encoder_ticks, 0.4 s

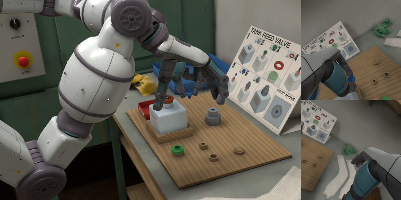R joints 38 -23 -10 128 -27 -111 -7, 602 -33 324, 1 0 -100, 100 0 1, 119, tips 21 -13 152, 30 130 154, 6 130 155. L joints 81 61 -78 115 40 -69 70, 686 275 200, -1 -1 -100, -99 -16 1, 9, tips 21 -37 153, 24 -76 154, 8 -55 79. Torso joints 521. Base. Camera 388 -864 732, 13 89 -43, 98 -18 -7
2477,1783,1935,3500,1738,781,1965,119,21,-13,152,30,130,154,6,130,155,2968,2741,1156,3356,2503,1259,2849,9,21,-37,153,24,-76,154,8,-55,79,521,0,0,2048

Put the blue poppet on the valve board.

2475,1783,1936,3500,1739,782,1965,119,21,-13,152,30,130,154,6,130,155,2923,2654,1128,3275,2425,1285,2890,0,23,-45,151,25,-68,152,8,-55,79,521,0,0,2048
